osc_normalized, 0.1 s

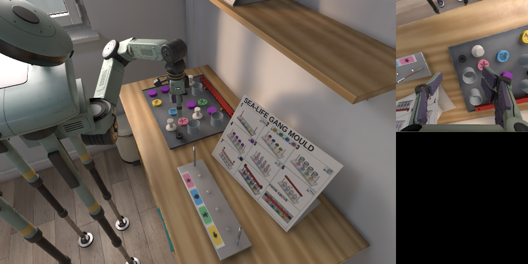R 545 3 191, -1 -1 -100, 25 97 -1, 83. Base. Camera 308 -754 853, 27 64 -72, 92 -40 -1

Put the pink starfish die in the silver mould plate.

[0.045, 0.079, -0.110, 0.002, -0.006, -0.047, -0.07, 0.000, 0.000, 0.000]
